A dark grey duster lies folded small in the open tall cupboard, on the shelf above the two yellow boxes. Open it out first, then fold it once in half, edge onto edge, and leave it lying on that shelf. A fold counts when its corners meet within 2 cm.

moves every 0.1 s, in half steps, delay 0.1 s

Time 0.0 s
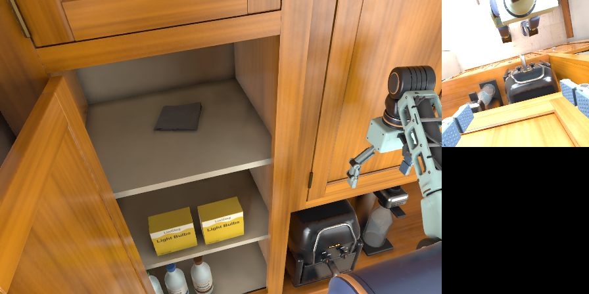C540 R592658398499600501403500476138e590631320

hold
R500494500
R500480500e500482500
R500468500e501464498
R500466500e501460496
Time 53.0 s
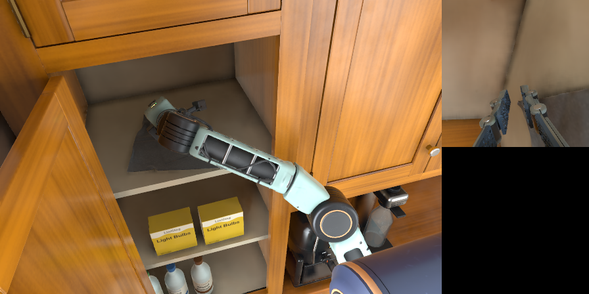C540 R449620435465536586555582488022e548638355

R500500517504498501500
R502500520506498502500e516496514
R503496516506496500500
R502478505512492489500
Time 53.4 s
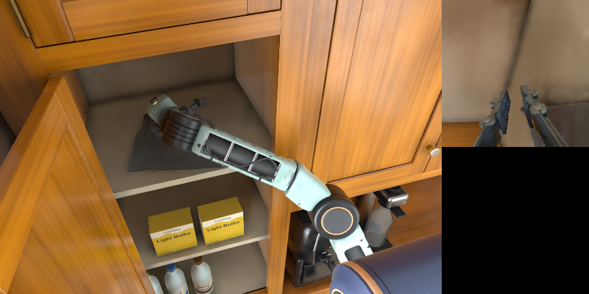C540 R449620439464533587555583491022e549638357

R506458483521484476512
R517458445524472462500
R533470412522464448523
R542482398520460443500
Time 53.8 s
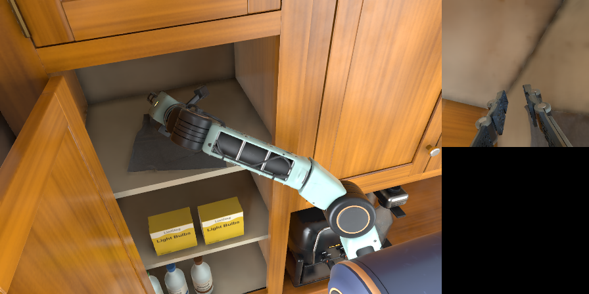C540 R452613432457529585571569513037e556634355

R540492393517458440514
R539498395514460441500e560474438
R539498395514460441515e547482438
R536498409512464449500
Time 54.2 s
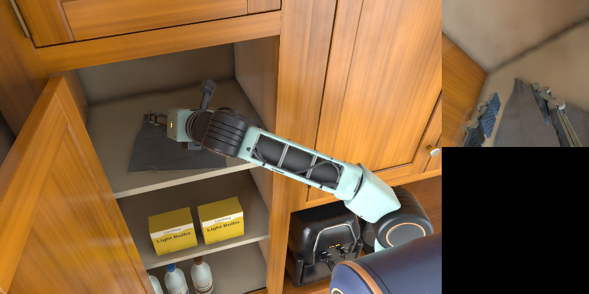C540 R461611410447538575584531544059e573625341

R529498423509470456507
R522498442507478467500
R516500459504484476500
R510500478502492488500
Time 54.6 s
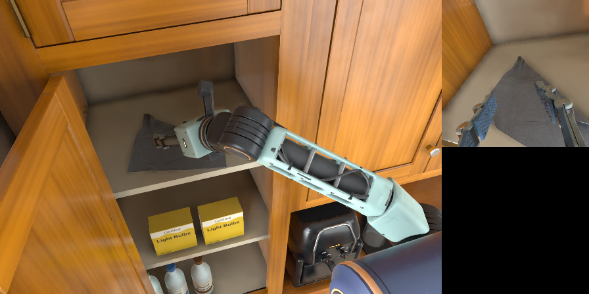C540 R467610394444548568578503562070e578623329

hold
hold
R501500503498500499500
hold
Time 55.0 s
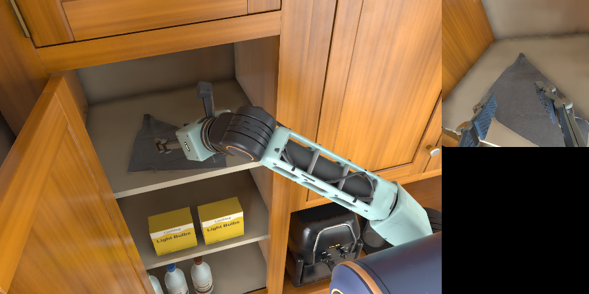C540 R468610393445550567577500564070e578623327

hold
hold
hold
Re504500508
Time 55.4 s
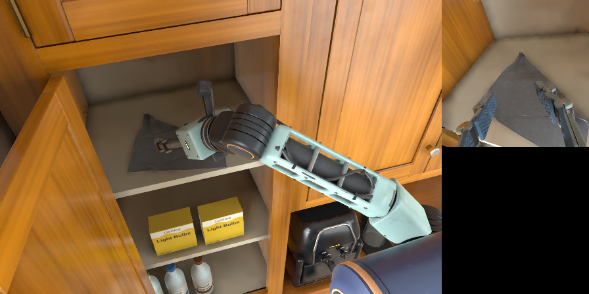C540 R468610393445550566577500564070e578623328

Re506500519
R501500503e506502530
Re506504538
Re504506542
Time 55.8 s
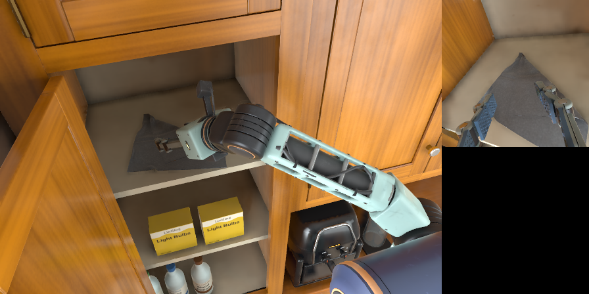C540 R468610393445550566577500564070e579623332

R496504501500498500489e506506538
R487514506499494502500e510506531
R477526511499488502472
R468538514499482502500
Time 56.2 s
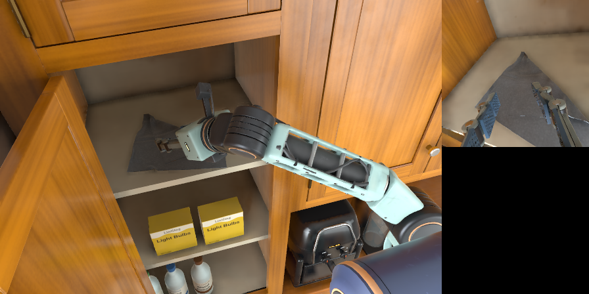C540 R466612394442550565575501566056e580625340

R463544515499480502475
R468540514499482502500
R478534509499488502500
R490526503499494502500
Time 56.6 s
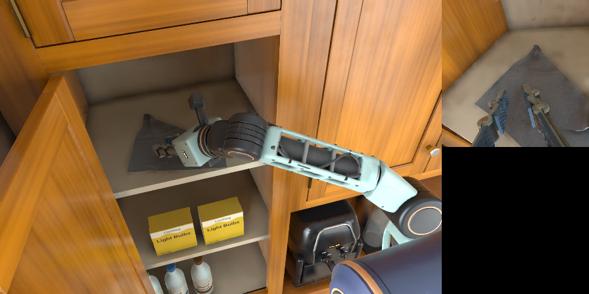C540 R459621397434550556566502576027e583626348

R498518499
R500510500
R500504500
hold
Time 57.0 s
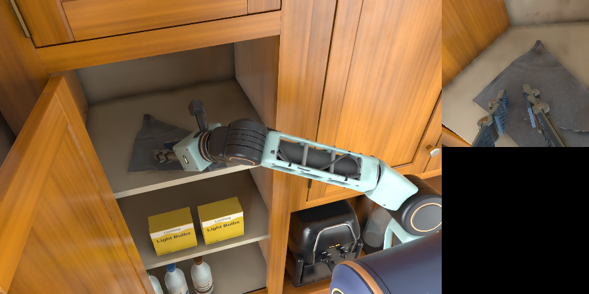C540 R459624397433549555564502577027e585627350

hold
R500502500
R500506500
R500510500
R500512500
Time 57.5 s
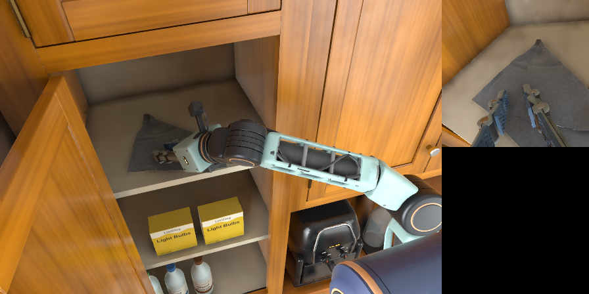C540 R459625397433549555564502577027e585627350

R500512500
R500500500
hold
hold
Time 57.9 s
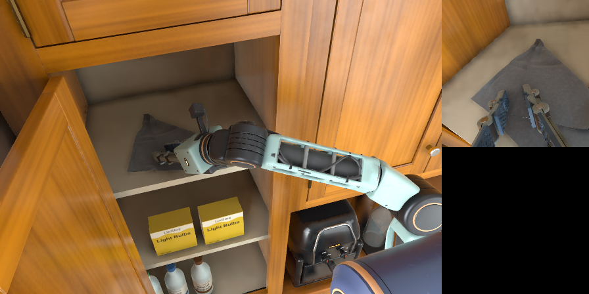C540 R459625397432549555564502577027e586627350

R500500500
hold
hold
R501502503
R504502506498500499493
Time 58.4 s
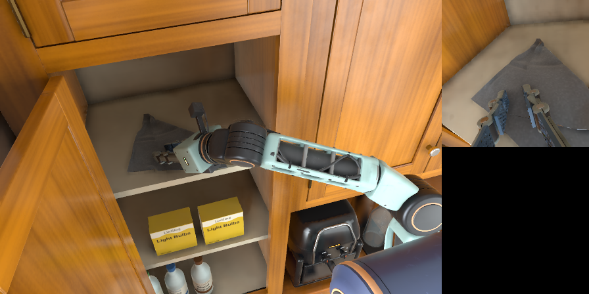C540 R459625397433549555564502577027e586627350

R506504508497500501500
R505504510497500501487
R503504510497500503500
R501504509494500504493
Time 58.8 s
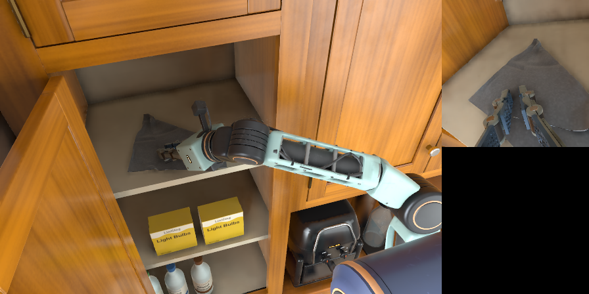C540 R460626398432549554564504577013e587627351

R504504508495500502493
hold
R498502499500500500495
hold
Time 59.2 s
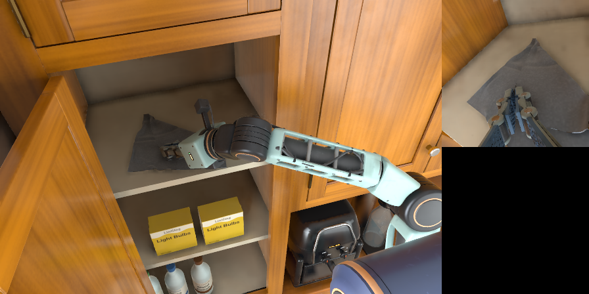C540 R460626399431549553564507577002e588628353

hold
hold
R499494502
R501486503
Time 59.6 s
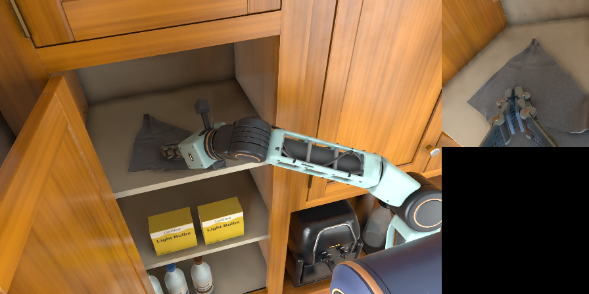C540 R460626399431549553564507577001e588628352

R503478503
R504476501
R502484501
hold
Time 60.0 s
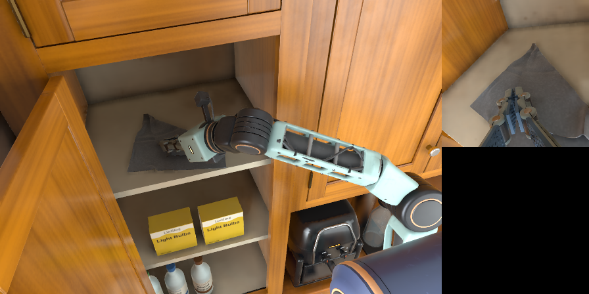C540 R461621400431549553564507577001e586628352

hold
hold
R506484508500510506500
R511466517500520513500
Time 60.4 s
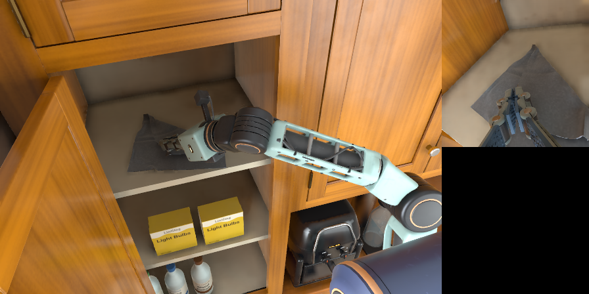C540 R461621400431549554565507576001e586628352

R519454524502530520500
R523448531501538526500
R526454535498540529500
R527464537496538530500
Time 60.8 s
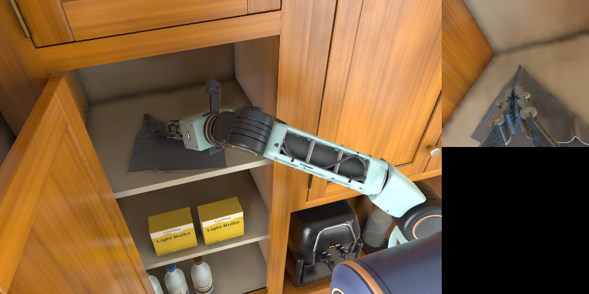C540 R465611406439539569579519559001e584625343

R528474540493538532500
R530478542491540533500
R529484538493538532500
R530492540493538532500
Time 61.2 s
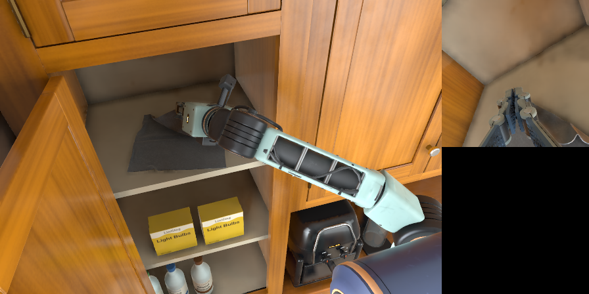C540 R471605414453531583585541533001e580624334

R536502549491538533500
R533512550489538532500
R534520548489538530500
R532526547489538530500
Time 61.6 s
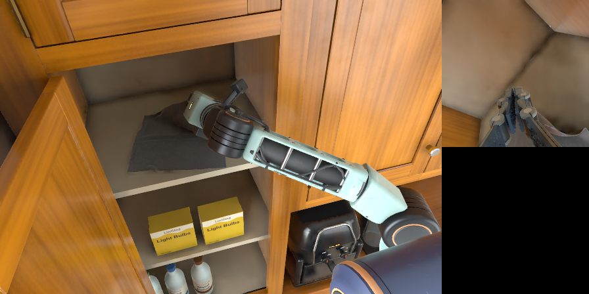C540 R479607426473529592577564502001e574625342

R532536547488538530500
R530544547486536529500
R526548541487532525500
R522546533488526521500
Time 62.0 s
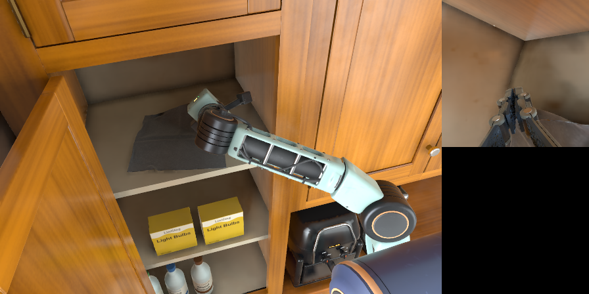C540 R485615435490533594562576480001e570628348

R515536522491518514500
R512528515493512508500
R504516506494506504500
hold
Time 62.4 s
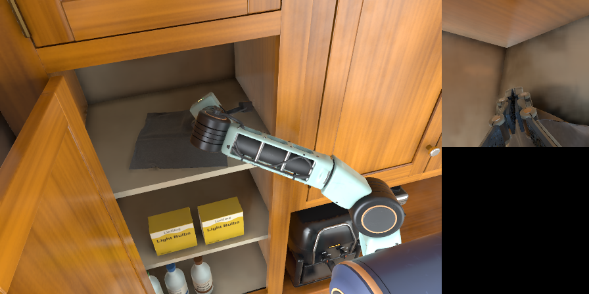C540 R488622439498539592551580468001e567630352

R500500500
hold
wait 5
Re498496487
Re495494477
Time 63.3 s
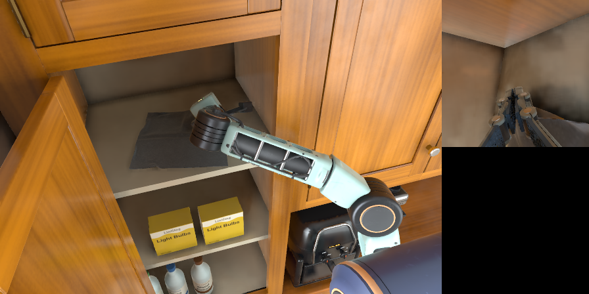C540 R488622440498539592551580467001e566630351

R499500497e495494477
Re496496482
hold
hold
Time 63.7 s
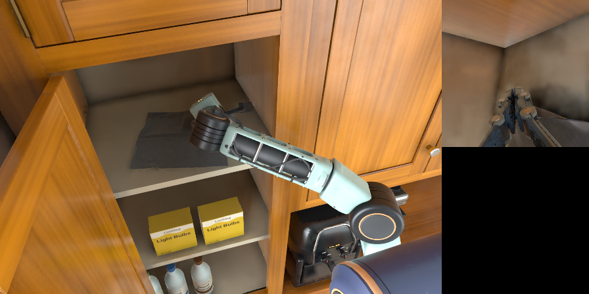C540 R488622439498539592551580467001e566629348

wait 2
R500494500500500500520
R501488503500502500500
R503486503
R502490505
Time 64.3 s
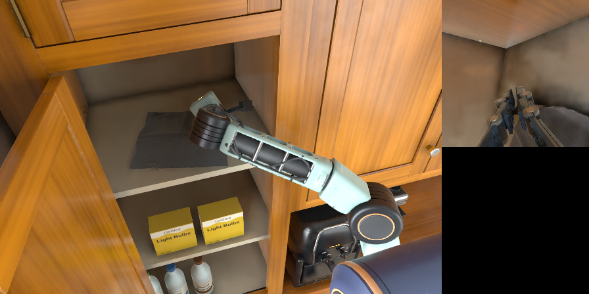C540 R488621439499539592550580467012e565629348

R507494509
R510498514
R511498517
R510496514501498498500
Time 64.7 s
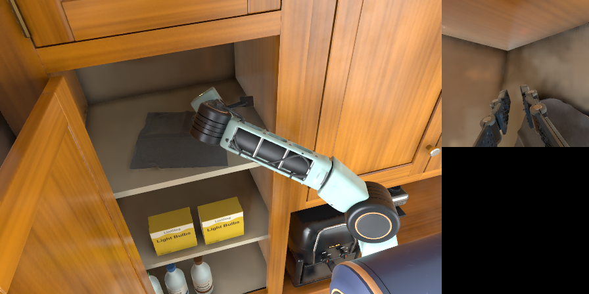C540 R489619441499539592550580467022e565629349

R506480506500494489500
R502464494500490477510
R498462476499484461500
R496470458498480451522
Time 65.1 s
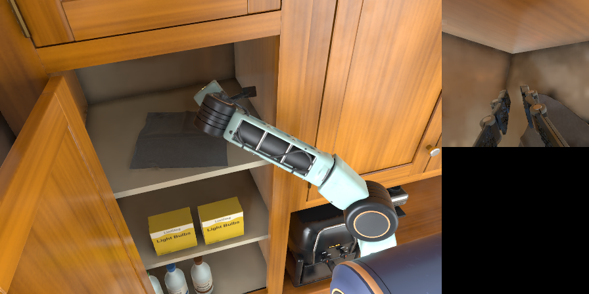C540 R491615443498539592559575469023e563630350

R497476448500478445500
R496484446498476444517
R496490444497476442500
R496492446496478444515
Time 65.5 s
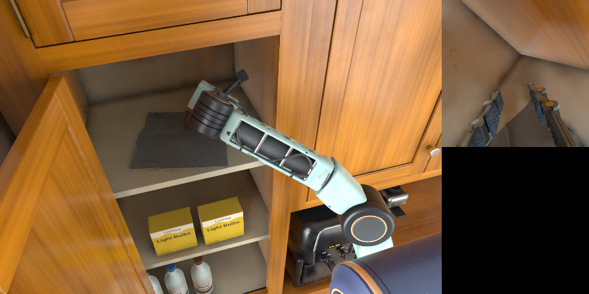C540 R490609431499541591590541483055e561630346

R496492452498480451500
R495494460497482459508
R497496471498488470500
R499498478499492478500
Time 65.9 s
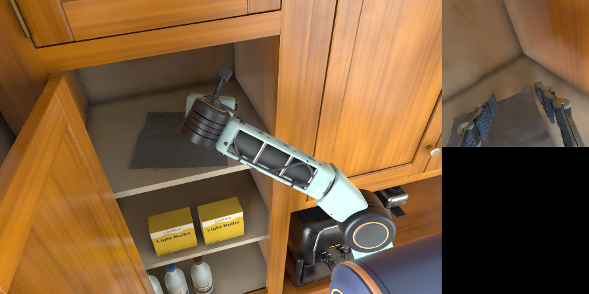C540 R489608422500542591599510495070e559629344

R500498489500496489500
hold
hold
R499502502500500500500
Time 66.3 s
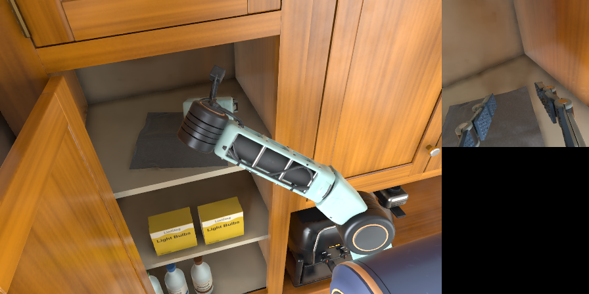C540 R489607419501542591600500499070e558630343

hold
hold
R504512518500500500490
R510526539500502500473
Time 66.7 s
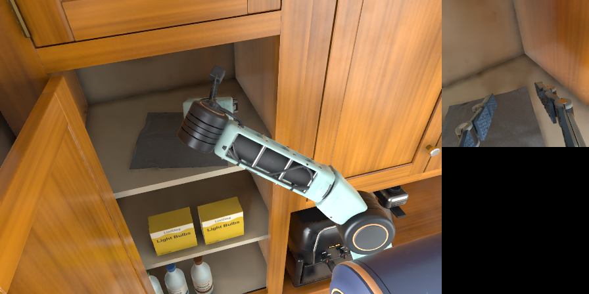C540 R489608419501542591600500499070e559629343

R515538560503504499500
R517548572503504499469
R517548567
R516542557502502501494
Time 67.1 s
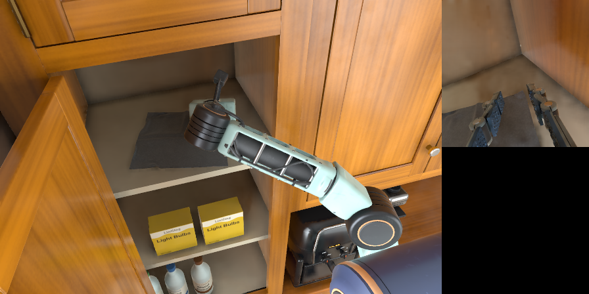C540 R491615431503541591600500497036e564628345

R510536533
R504530514
R501516504
hold
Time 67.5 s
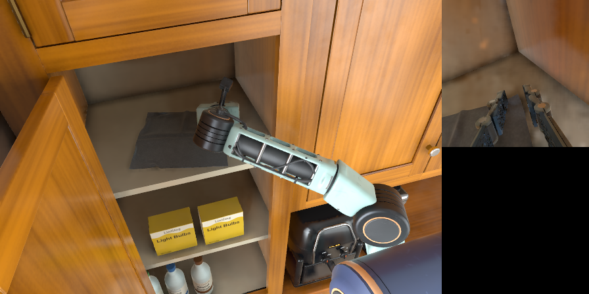C540 R494624439504540591600500496030e567628345

R500500500
Re501502509
hold
hold
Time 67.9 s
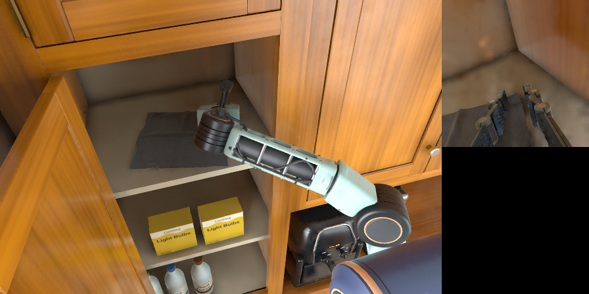C540 R494624439504540591600500496030e568628346

R500502500
R500506500
R500508500
R500510500
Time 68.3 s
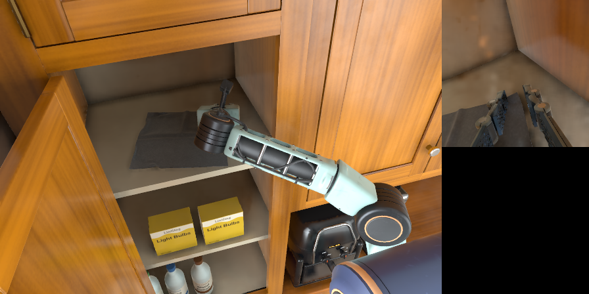C540 R494625439504540591600500496030e568628346

R498512499
R500512500
R500500500
hold
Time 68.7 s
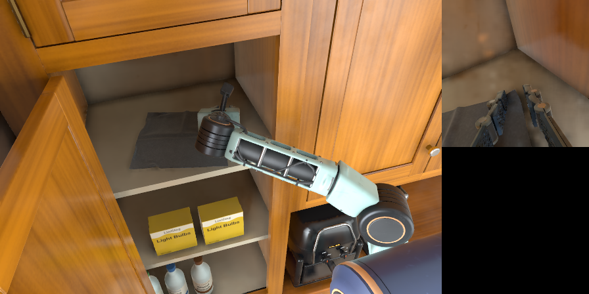C540 R494627439504540592600500496030e569627345

hold
hold
hold
hold
R496502501
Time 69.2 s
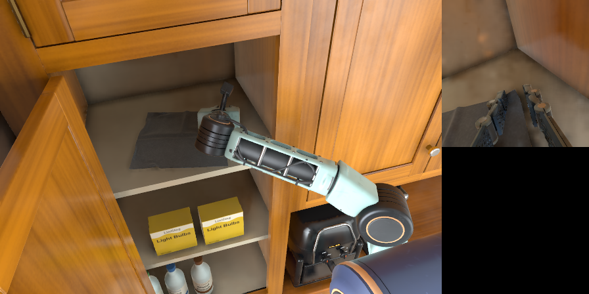C540 R494626439504540591600500496030e569627345

R491502501500500500491
R489504502
R489504502498500499483
R490504503
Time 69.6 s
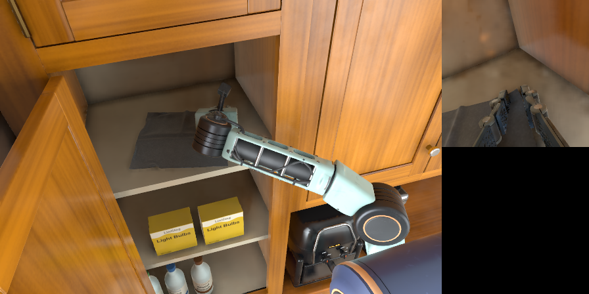C540 R492627439504540591600500496018e568628346

R492504504500500500493
R495504502500500500494
hold
R499504502500500500495
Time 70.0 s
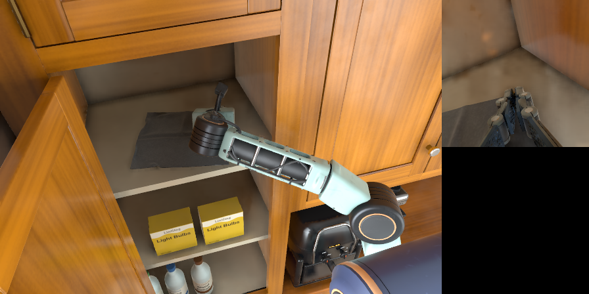C540 R491627440504541591600500496004e566629348

hold
hold
hold
hold
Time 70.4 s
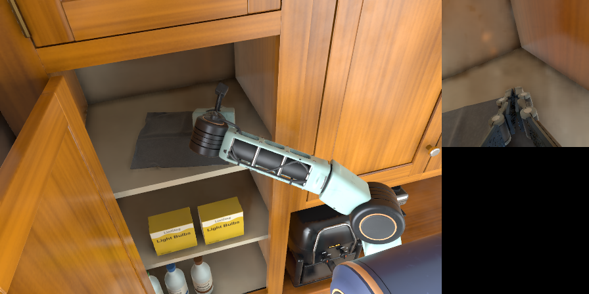C540 R491627440504540592600500496002e566629348

R499502502498500499500
R497496501
R497488501
R497478501
